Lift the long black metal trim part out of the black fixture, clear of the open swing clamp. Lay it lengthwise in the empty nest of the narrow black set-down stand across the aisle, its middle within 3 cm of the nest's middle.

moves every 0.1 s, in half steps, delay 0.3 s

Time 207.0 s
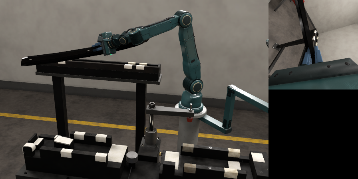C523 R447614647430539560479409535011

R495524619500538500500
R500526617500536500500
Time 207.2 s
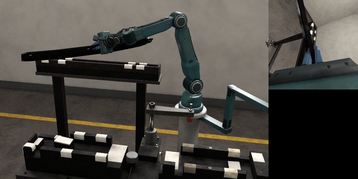C523 R446615658439539569484409538011

R504530615500536500500
R505534612500534500500
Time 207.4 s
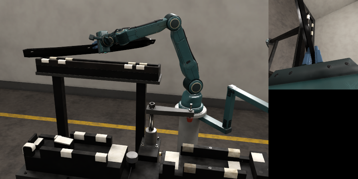C523 R445618670450540577489409540011

R505542608498530501500
R505544597498526501500
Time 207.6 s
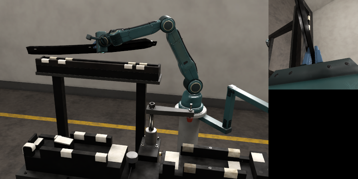C523 R445621682460540582494409542011

R505540582498522501500
R508534568499518498500
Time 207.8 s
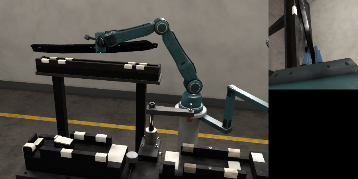C523 R446624693470541586499410543011

R507524553500514500500
R504516535500508500500
